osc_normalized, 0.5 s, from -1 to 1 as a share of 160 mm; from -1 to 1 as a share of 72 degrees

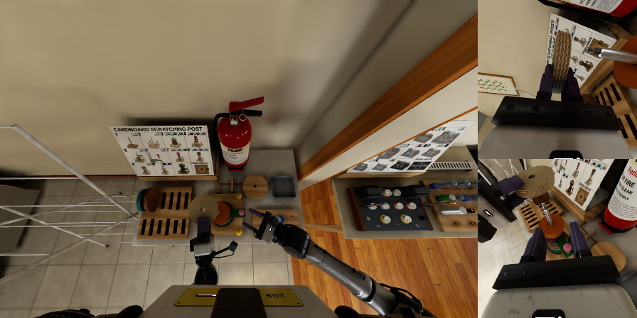R 225 -39 282, 43 85 -29, 89 -45 1, 42. L 216 128 293, 99 13 -1, -1 0 -100, 17. Base. Head 0 69. Camera 216 0 914, 36 0 -93, 0 -100 0

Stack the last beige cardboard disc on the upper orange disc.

[0.000, 0.000, 0.000, 0.000, 0.000, 0.000, 0.10, -0.027, -0.234, -0.113, 0.000, -0.005, 0.001, 0.75, 0.000, 0.000, 0.000, 0.000, 0.000]
